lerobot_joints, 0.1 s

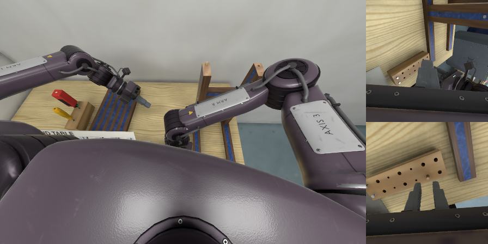R joints 86 -8 -116 109 -67 -12 25, 238 69 115, 0 0 -100, 0 -100 0, 20. L joints 110 88 -125 114 -55 35 -60, 379 258 246, -1 -71 -71, 0 -71 71, 0. Torso joints 759. Base. Camera 114 19 728, 42 11 -90, 25 -97 0
{"right_j1.pos": 85.9, "right_j2.pos": -8.1, "right_j3.pos": -115.6, "right_j4.pos": 108.6, "right_j5.pos": -67.0, "right_j6.pos": -12.0, "right_j7.pos": 25.2, "right_grip.pos": 18, "left_j1.pos": 110.4, "left_j2.pos": 88.0, "left_j3.pos": -125.5, "left_j4.pos": 113.8, "left_j5.pos": -54.9, "left_j6.pos": 34.7, "left_j7.pos": -59.6, "left_grip.pos": 0, "t1.pos": 758.6, "forward.pos": 0.0, "left.pos": 0.0, "turn_left.pos": 0.0}

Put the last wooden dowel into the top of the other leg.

{"right_j1.pos": 83.9, "right_j2.pos": -8.0, "right_j3.pos": -115.3, "right_j4.pos": 107.3, "right_j5.pos": -68.1, "right_j6.pos": -13.2, "right_j7.pos": 23.7, "right_grip.pos": 18, "left_j1.pos": 110.4, "left_j2.pos": 88.0, "left_j3.pos": -125.5, "left_j4.pos": 113.8, "left_j5.pos": -54.9, "left_j6.pos": 34.7, "left_j7.pos": -59.7, "left_grip.pos": 0, "t1.pos": 758.8, "forward.pos": 0.1, "left.pos": -0.1, "turn_left.pos": 0.0}
